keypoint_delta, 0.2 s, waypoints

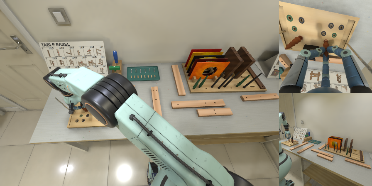R -341 636 323, -1 100 1, -95 -1 30, 7, tips 0 -9 146, 10 7 146, -11 7 146. Base. Camera 742, 0 84 55, 100 0 0

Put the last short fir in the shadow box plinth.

R500503500493500502507500498t500512494i478492487m521490487 B500500500
